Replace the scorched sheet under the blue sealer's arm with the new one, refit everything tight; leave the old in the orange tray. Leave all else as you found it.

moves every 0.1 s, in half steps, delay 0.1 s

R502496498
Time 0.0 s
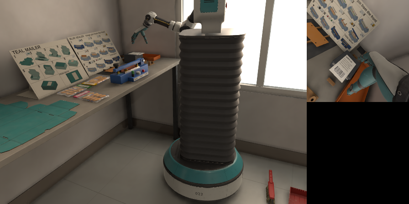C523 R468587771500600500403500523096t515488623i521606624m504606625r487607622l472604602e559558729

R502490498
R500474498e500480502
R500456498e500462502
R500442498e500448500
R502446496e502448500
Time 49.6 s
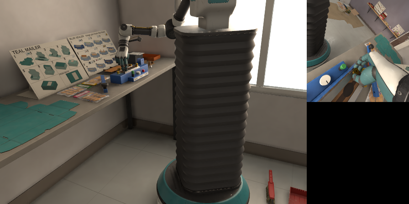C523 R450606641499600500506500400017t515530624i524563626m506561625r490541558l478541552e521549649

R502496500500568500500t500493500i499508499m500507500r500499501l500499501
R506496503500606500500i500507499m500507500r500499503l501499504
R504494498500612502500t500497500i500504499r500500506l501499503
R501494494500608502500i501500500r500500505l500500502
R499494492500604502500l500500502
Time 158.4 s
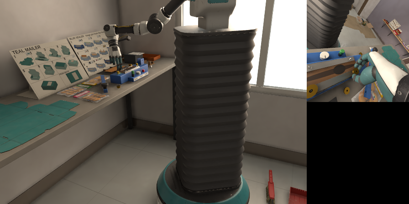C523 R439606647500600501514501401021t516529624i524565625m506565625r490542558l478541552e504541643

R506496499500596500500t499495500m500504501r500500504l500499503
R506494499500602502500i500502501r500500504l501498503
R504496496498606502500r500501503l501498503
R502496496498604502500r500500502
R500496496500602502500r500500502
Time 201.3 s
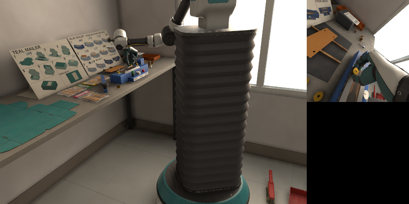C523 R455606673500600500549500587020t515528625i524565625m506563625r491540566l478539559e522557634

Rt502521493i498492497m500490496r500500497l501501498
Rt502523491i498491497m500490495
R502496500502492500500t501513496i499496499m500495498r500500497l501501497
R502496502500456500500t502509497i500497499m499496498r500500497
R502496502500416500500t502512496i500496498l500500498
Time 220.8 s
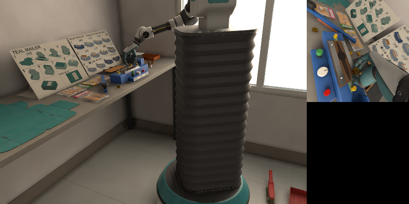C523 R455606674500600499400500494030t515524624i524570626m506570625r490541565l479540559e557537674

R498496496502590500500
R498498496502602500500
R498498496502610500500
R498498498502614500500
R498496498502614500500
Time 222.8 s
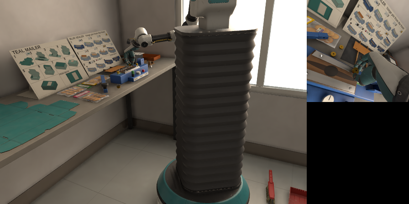C523 R455606674501600501410500544013t515533623i523562625m506559624r490541562l479539556e558546665

R501496494498414500500t501509498i499491498m500496499r500500497l500500498
R501496494498426502500t501505498i499493498m500498499l500500498
R501496494498432500500t501502499i499495498m500499499r500501497l500500498
R502498496498432500500t501501500i499496499l500501499
R502498496498432500500i499494499r499502500
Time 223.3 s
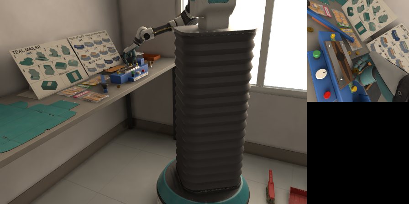C523 R455606674500600501403501477015t515531624i524562625m506561624r490541558l479540553e554533677

R502496496498432500500t502506498i499493498m500497499
R502496496500428498500t502510497i499491497m500496498r500501500
R502496498500422500500t502507498i499493498m500497499r500501499l500501499
R502496496498416500500t502507498i499492498m500496499r500501498
R504496498498406500500t502510497i499491497m500495498
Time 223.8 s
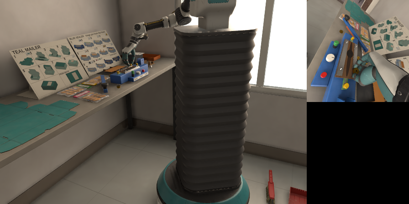C523 R455606674500600501434501425015t515532624i524562626m506561624r490543557l478541552e541534675

R504498498498396498500t502509498i499491497m500495499
R504498498500392498500t501504499i499496499m500498499
R504496498500392498500t500499500i500501500m500501500r500500501
R506496497500414498500t500497500i500503500m500503500
R506494497500454498500
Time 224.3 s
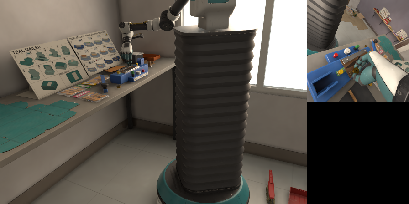C523 R454606674499600500515500401017t515531624i524564626m506562624r490543557l478542552e512536658

R504494496
hold
Rt500501500
hold
Rm500499499
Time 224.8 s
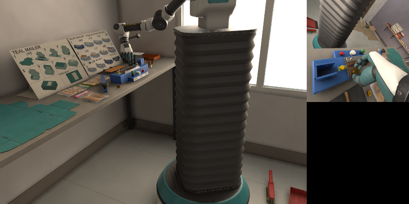C523 R455606673500600500527500404020t515529624i524565626m506564625r490543557l478542552e510536657

hold
R502494496
hold
hold
Rt500501500
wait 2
R502494496
R502494496500506500500t500498500i500505500m500504501r500499501l500499501
R504494498500540500500t500496500m500505501r500500502l501498503
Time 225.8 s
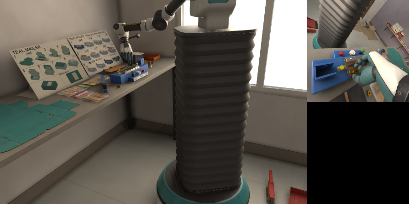C523 R455605673500600500526500404020t515529624i524566626m506563624r490543557l478542552e510536657

R504496500502576500500t500495500i500503500m500505501r500497504l500499502
R506494501500600500500r500499503l501499506
R504494496498610502500
R503494494498606502500r500500502
R501494494498596502500r500500502l500500502
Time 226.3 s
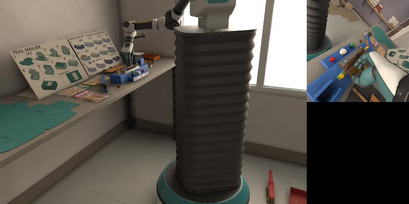C523 R455605674501600501457501410030t515524624i524569626m506569625r490541561l479540558e537535673

R501496494500586502500m500501501r500500502
R500496496500580502500r500500502
R498496496500574502500m500501500r500500502
R498496498500570502500
R500498496500568502500r500499501
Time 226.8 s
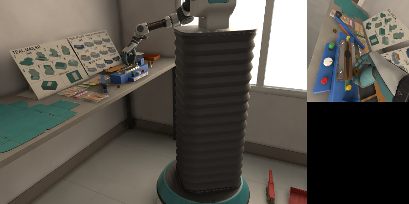C523 R455605673501600500409501459030t515524624i524569626m506570625r490541565l479540559e553532678

R500498496500568502500r500499501
R498496496502570502500
R498498496502576502500
R498498498502590500500
R500498498500600500500
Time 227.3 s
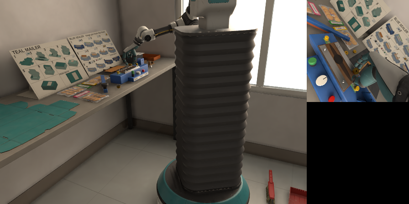C523 R455605673500600500402500519030t515524624i524569626m506570625r490540566l479540559e558544668

R498498498502608500500
R498498498502612498500
R498498496502614498500
R500498496500616498500
R500498496500614498500
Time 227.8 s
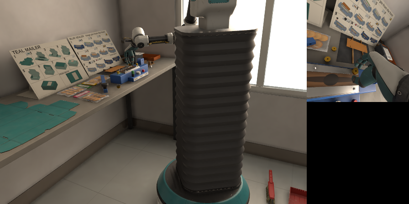C523 R455605673499600499458500591030t515524624i524569626m506570625r490540566l479540559e545559644

R500498498500614498500t500504500i500495500m500495500
R500498498500616498500
R500496496500584496500i500494499
R500496496500502496500t500503500m500496500
R502498496500428498500t500503500i500498500
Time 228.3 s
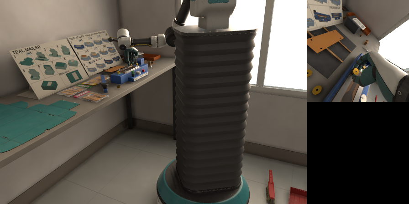C523 R455605673499600500539501592021t515528624i524564625m506565625r490540566l479540559e526558635

R506498499500392500500
R504494498500386500500t500506499i499498500m500497499
R502496498502384500500t501518494i498491497m499491496r500501498l500500498
R498496498500384500500t503528489i498485494m499487494r500500497
R498498496500384500500t502523491i498486495m499490495l501500497
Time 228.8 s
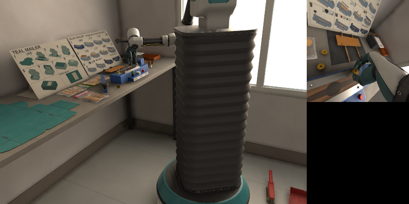C523 R455605674500600500461500592015t516531624i523563625m506561624r490540565l479540559e546559645

R498496496498386502500t501520493m500491497r500500497
R500496496498390502500t501519494i498488497m500492497r500500497l501501498
R500496496498398500500t501516494i498489496l500500498
R498496496500410500500t501513496i498491498m500494498r500500497l500500498
R498498496498422502500t500508498i498493498m501495498l500500498
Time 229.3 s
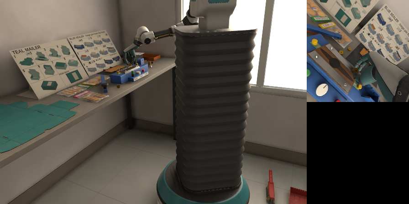C523 R455605674501600501401501514013t515533623i524562625m505560625r490540561l479540555e558539672

R500498496498430500500t500504499i499495499m501498499r500501497l500501498
R500498496498432500500t500503500i500496499l500501498
R500498496500432500500t501502500i500497499m500499500
R502498496500430500500r499502500
R502498496500428500500t502502499i499498499r499501501l500500501
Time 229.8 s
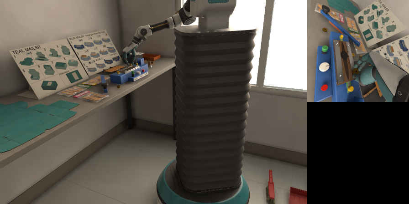C523 R455605673500600501411500454015t514531624i524562625m506561625r490541557l479541552e550531678

R502498496498422500500t501501499i499499499m501500500r500500502l500499502
R500498496498416498500t501500500r500499503l500499503
R502498496500406498500t501503499i499497499m500498499
R502498498500396500500t501505499m500497499r500500501
R502496498500392500500t500502500i500499500m500499500r500500499l500500499
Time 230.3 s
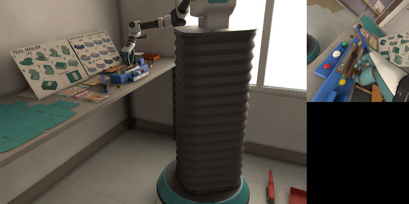C523 R455605673500600501463500407016t516530624i523562625m506562625r490541561l478540555e530537669

R502496496500394498500t499499500i500501500m500501500
R504496496500444498500t499497500i500503500m500503500
R504496496502520498500t499495500i500505500m500505500
R506496503504580498500m500505500
R508494503502606500500m500505500
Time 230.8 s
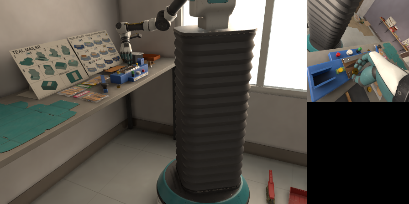C523 R454606673500600500500500400024t515527624i523566625m506565625r490541559l478540554e523538665

R504494500500608502500i500502500r500500502l500500502
R502494496498600502500t500499500r500498503
R501494494498592502500r500498503
R498496496500584502500i500501500r500499503l501500502
R498496496500574502500
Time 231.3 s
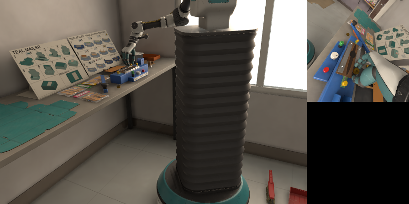C523 R455605673501600500425501434029t515525624i523569625m506569625r490539562l478540556e547531678

R498496496500568502500r500500502
R500496496500568502500r500500502l500500502
R501496494500568502500r500501501
R501496494502568502500r500501501
R498496496502570502500r500501501
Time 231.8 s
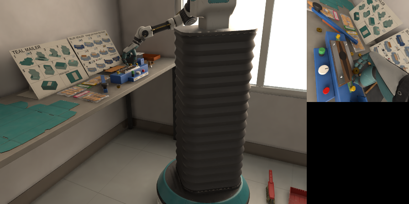C523 R455605673501600499401501487029t515525624i523569625m506569625r490540565l478540559e557536675

R498496496502582500500
R498496498500596500500l501499501
R498498498502606500500
R498498498502612500500
R498498496502614498500
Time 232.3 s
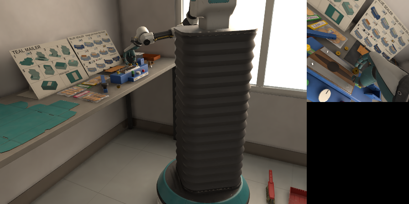C523 R455605674500600499420500560029t515525624i523569625m506569625r490540566l479539560e555553656

R498498496502614498500
R498498496502614498500
R500498496500614498500t500503500i500498500m500497500
R500496498500614498500t500504500i500496500m500495500
R500496498500612498500m500496500
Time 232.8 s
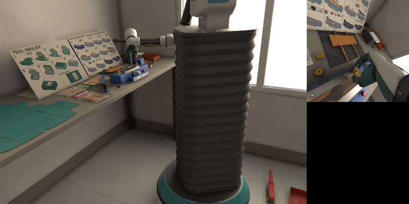C523 R455605673499600499506501600027t515526624i523568625m506568625r490540566l479539560e532559636

R500494496502580498500i500499500m500499500
Rt501512497i499495499m500495498r500500498l500500498
R502496498500508498500t500503500i500499500m500499500r500500499l500500499
Rt501510497i500495499m500495498r500500498l500500498
Rt501510497i500496499m500495499r500500497l500500497
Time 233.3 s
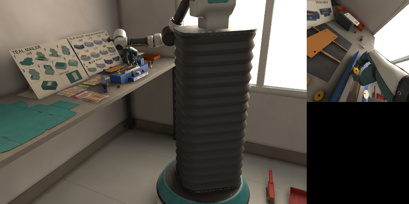C523 R455605673500600500549500587018t515531624i523564625m506564625r490540565l479539558e522557633

Rt501509497
R502496498500498500500t500508498m500497499r500500497
R502496500500466500500t501517494i499493498m499492497r500500497l501501498
R502496500500424500500t503528489i498487496m499487495l501501498
R502496500500394500500r500500497l501501498
